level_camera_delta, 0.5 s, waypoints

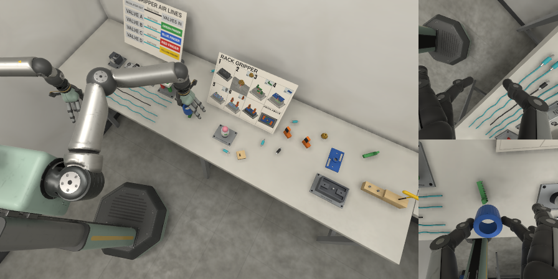R -152 1048 620, 0 100 1, 88 0 -48, 46, tips 0 -33 145, 23 83 142, 0 30 146, -23 83 143. L -720 1049 647, -1 100 -1, -8 1 100, 54, tips 0 36 145, 23 -102 129, 0 -35 146, -23 -102 129. Base. Camera 1178, -4 92 38, 100 4 0

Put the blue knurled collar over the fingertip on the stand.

R598482447499422499486t500514496i500494502m500479494r500496502 L500500500500500500501t500501500i500500500m500499500r500500500 B500500500
